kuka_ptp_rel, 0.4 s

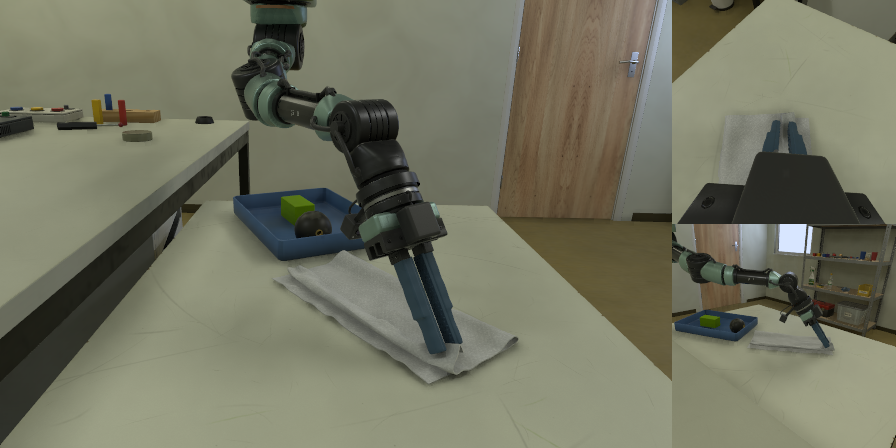R joints 6 76 -76 41 70 -52 5, 736 225 747, 49 33 -81, 50 -86 -6, 11. Torso joints 412. Camera 1189 103 1019, -95 2 -32, 1 100 2

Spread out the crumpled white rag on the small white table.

PTP_REL {A1 -0.38, A2 -0.01, A3 -0.13, A4 -0.61, A5 -0.27, A6 0.22, A7 -0.02}
GRIP(27.7)
